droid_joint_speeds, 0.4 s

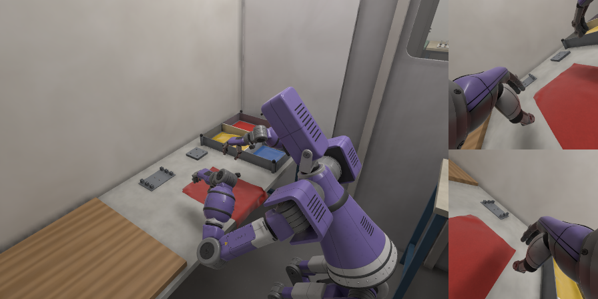R joints 90 52 -48 116 43 -70 42, 601 -175 942, 29 6 -96, 93 20 29, 50, tips 15 14 124, 21 79 125, 4 79 125, -13 80 122. L joints 81 39 -45 128 22 -83 49, 561 96 933, 38 -7 -92, -91 17 -39, 60, tips 15 -10 124, 21 -84 125, 4 -84 125, -13 -85 121. Torso joints 328. Base. Camera -143 855 1760, 52 -68 -52, -80 -59 -2

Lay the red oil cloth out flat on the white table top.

[0.00, 0.00, 0.00, 0.03, -0.01, -0.02, 0.02, 0.48, 0.000, 0.000, 0.000, 0.000, 0.000, 0.000, 0.000, 0.000, 0.000, 0.000, 0.000, 0.000, -0.01, 0.02, 0.01, 0.03, 0.00, -0.01, 0.01, 0.38, 0.000, 0.000, 0.000, 0.000, 0.000, 0.000, 0.000, 0.000, 0.000, 0.000, 0.000, 0.000, 0.000, 0.178, -0.093, 0.004]
